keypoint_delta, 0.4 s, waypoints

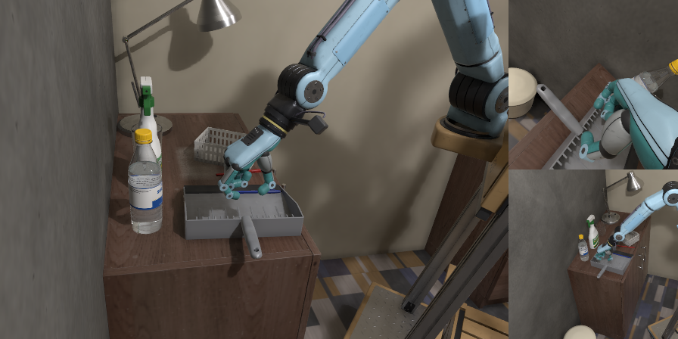R 21 426 684, 3 100 -3, -89 2 -45, 27, tips 16 15 110, 17 70 108, 6 44 74, -10 40 66, -21 38 60. Camera 532, 4 47 88, 100 -9 0

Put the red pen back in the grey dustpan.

R486491561481500501519499502t501512496i501493499m500500500r500500500l500501499
